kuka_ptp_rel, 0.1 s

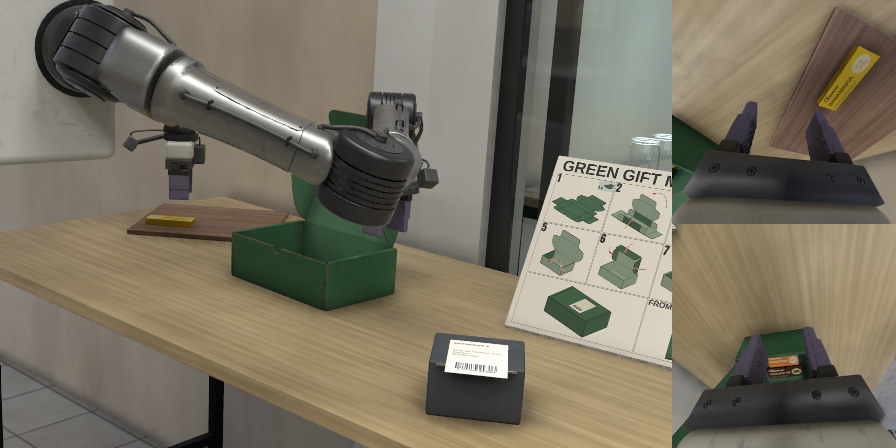R joints 58 49 -63 109 71 -98 -47, 488 -256 162, 0 0 -100, -98 -19 0, 46. L joints 60 68 -80 120 71 -80 23, 405 334 107, 0 0 -100, 50 87 -1, 61. Torso joints 350. Base. Camera -422 -1490 532, 54 81 -24, 84 -54 4

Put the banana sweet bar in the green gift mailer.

L: PTP_REL {A1 -0.48, A2 2.36, A3 0.23, A4 -1.64, A5 1.06, A6 1.52, A7 -6.01}
